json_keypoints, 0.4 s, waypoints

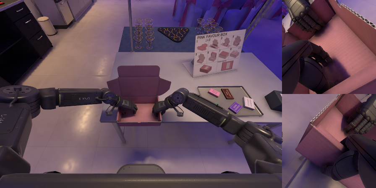R 429 -109 799, 0 -7 -100, 2 100 -7, 4, tips 13 33 104, 18 49 107, 4 49 105, -10 49 101, -23 54 91. L 445 72 795, 0 0 -100, -9 100 0, 44, tips 12 -11 105, 18 -67 105, 3 -68 106, -10 -68 102, -23 -69 92. Base. Head 0 53. Camera 122 -1 1415, 60 0 -80, 0 -100 0
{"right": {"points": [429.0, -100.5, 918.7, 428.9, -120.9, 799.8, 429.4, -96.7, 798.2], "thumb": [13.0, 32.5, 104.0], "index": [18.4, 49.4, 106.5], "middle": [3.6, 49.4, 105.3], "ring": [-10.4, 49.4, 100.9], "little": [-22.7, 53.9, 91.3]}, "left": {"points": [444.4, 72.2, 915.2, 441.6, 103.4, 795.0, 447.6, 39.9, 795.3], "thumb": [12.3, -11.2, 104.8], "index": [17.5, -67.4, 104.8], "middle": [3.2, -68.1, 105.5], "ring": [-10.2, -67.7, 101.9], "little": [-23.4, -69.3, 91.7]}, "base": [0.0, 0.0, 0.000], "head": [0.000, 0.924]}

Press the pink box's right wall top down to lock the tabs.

{"right": {"points": [428.1, -117.7, 905.8, 428.1, -117.9, 785.4, 428.7, -98.0, 787.0], "thumb": [15.3, 55.5, 93.6], "index": [17.2, 44.9, 104.5], "middle": [3.8, 42.6, 102.7], "ring": [-9.7, 42.6, 98.3], "little": [-22.8, 53.9, 91.3]}, "left": {"points": [444.6, 73.2, 905.6, 440.4, 106.1, 785.6, 446.6, 39.9, 785.6], "thumb": [12.5, -11.7, 104.2], "index": [17.0, -67.8, 105.2], "middle": [3.2, -73.1, 106.5], "ring": [-10.2, -67.4, 101.9], "little": [-23.3, -69.1, 91.6]}, "base": [-0.6, 0.0, 0.000], "head": [0.011, 0.918]}
